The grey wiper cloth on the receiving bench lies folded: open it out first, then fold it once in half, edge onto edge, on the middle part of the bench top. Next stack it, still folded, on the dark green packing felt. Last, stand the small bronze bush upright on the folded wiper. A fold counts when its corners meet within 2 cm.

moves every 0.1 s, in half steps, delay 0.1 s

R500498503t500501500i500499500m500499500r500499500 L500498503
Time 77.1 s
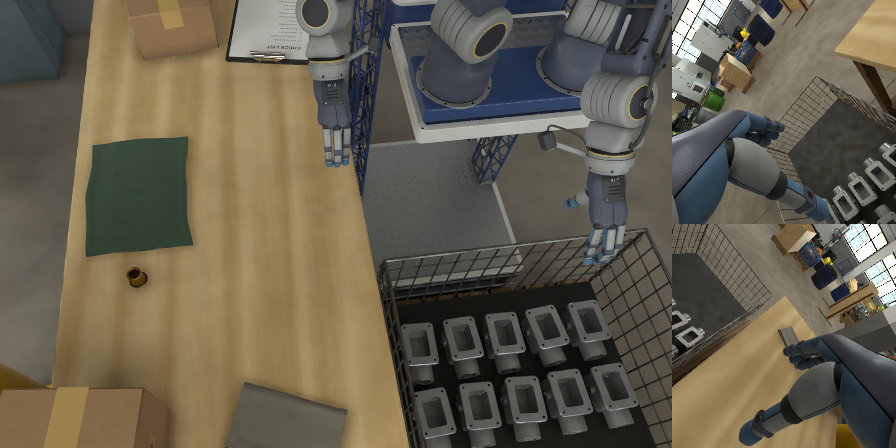C561 R509691401500600500514500401081t513490603i518589604m503590605r489590602e555588451 L604686353500600500486500599081t513510603i518411604m503411605r489410602e626591441

R497506487500502500500t500512501i500488501m500488500r500488500
R493518465499506498500t500511501i500486501
R490530442497510500500t500514500i500487500m500488500r500489500
R486538423497514500500t500512500i500489500m500488500r500489500
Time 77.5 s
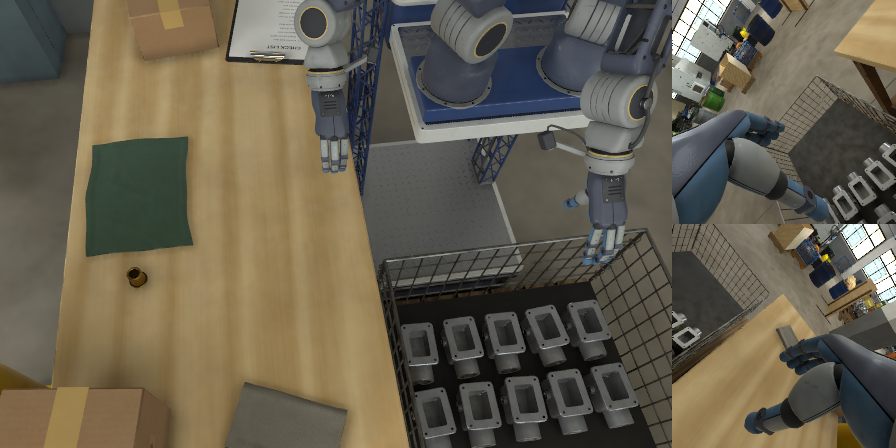C561 R507695393501600499509499400062t513502604i518575605m503578605r489578602e550589446 L604686353500600500486500599081t513510603i518411604m503411605r489410602e626591440

R484542414497516500500t500506500i500497500m500498500r500493500
R484544414497516500500t501521498i500488499m500493499r500493500
R484544414497516500500t500507500i500496500m500498500
R483544412497516500500t501521496i500488498m500491499r500498500
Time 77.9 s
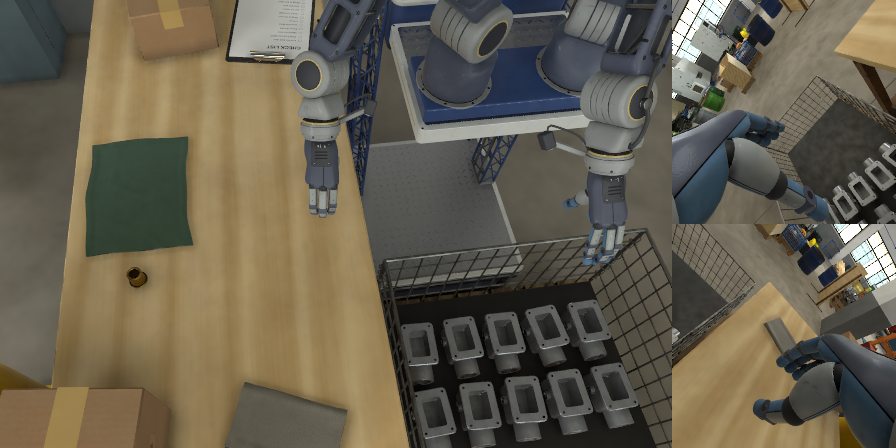C561 R503705374501600498497498400036t513519604i518564605m503570605r490569602e539596434 L604686353500600500486500599081t513510603i518411604m503411605r489410602e626591440

R483544412496516498500t500492500i500504500m500498500
R483544412496516498500t500490501
R483544412497516500500
R483542412497514500500
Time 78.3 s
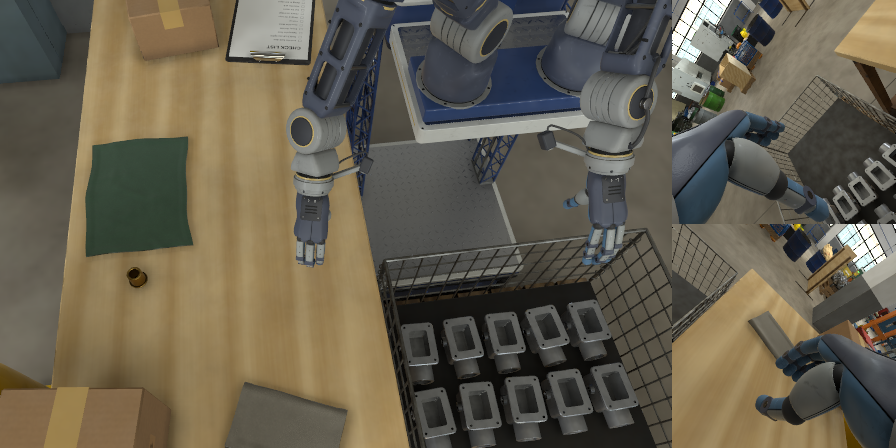C561 R500716354503600496485497401042t513513604i518567605m503567605r490568602e531606420 L604686353500600500486500599081t513510603i518411604m503411605r489410602e626591441

R484542411497514500500
R483542412497516500500
R483542412497516500500e482562443
R481542411497516500500e481566446
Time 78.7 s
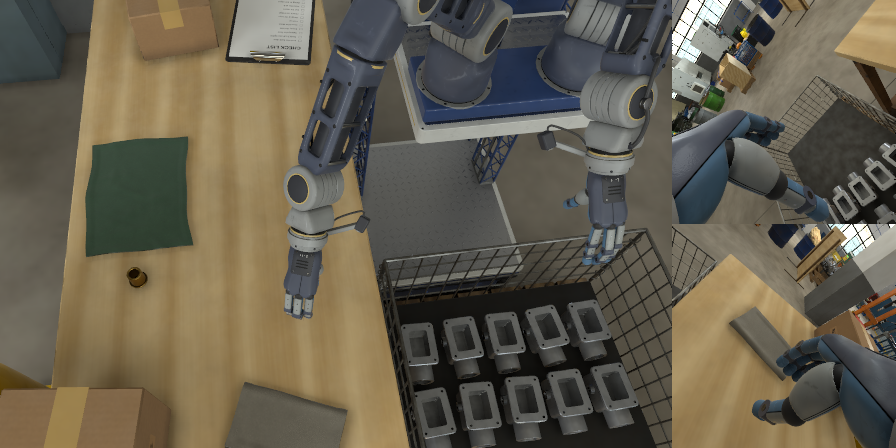C561 R496726334503600495474496404044t513511605i518568605m503567605r490568602e526619407 L604686353500600500486500599081t513510603i518411604m503411605r489410602e626591441

R482540418497516500500e483566452
R485534428496512501500e487560460
R487528434496510501500e492558463
R486530433497512500500e524560443
